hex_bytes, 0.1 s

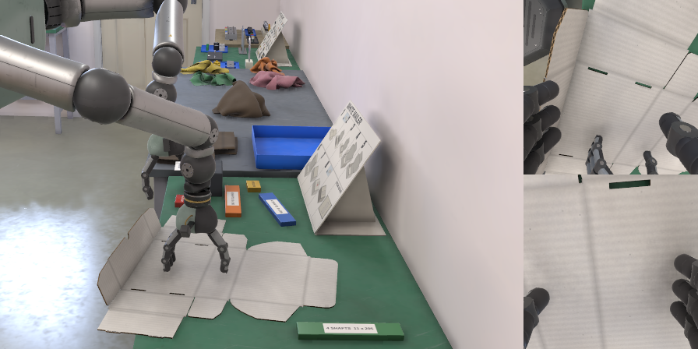R -120 722 1359, -1 100 -1, -99 -1 13, 109, tips 0 -64 145, 23 62 147, 0 62 147, -23 62 147. L -201 620 1550, 12 98 -18, 98 -9 16, 87, tips 0 53 145, 23 -52 147, 0 -52 147, -23 -52 147. Base. Camera 758, 1 35 94, 100 -4 0

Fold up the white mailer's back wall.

7D889A80380080080036080080C8008008008008008008008007E68008828F67BC8A473B66924A80081F8018007E68018007E68018007E9800800800800
